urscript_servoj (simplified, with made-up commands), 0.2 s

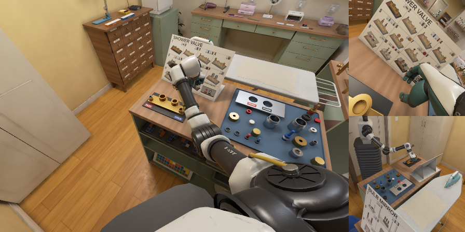R joints 40 11 73 -17 -86 43, 598 -397 123, 0 1 -100, 63 -78 -1, 32, tips 15 23 124, 24 70 125, 6 70 125, -10 40 66, -22 39 59. Torso joints 405. Base. Head -25 50. Camera 68 -37 642, 57 -27 -77, -42 -91 0
servoj([0.6972, 0.1957, 1.2764, -0.2927, -1.5054, 0.7524])
rq_move(171)
set_thumb([0.015, 0.023, 0.124])
set_index([0.024, 0.070, 0.125])
set_middle([0.006, 0.070, 0.125])
set_ring([-0.010, 0.040, 0.066])
set_little([-0.022, 0.039, 0.059])
set_torso([0.405])
set_base([0.000, 0.000, 0.0000])
set_head([-0.4365, 0.8733])

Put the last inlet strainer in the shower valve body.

servoj([0.6961, 0.1948, 1.2796, -0.2938, -1.5068, 0.7524])
set_ring([-0.010, 0.040, 0.065])
set_little([-0.021, 0.039, 0.060])
set_base([-0.009, -0.016, -0.1159])
set_head([-0.4354, 0.8731])
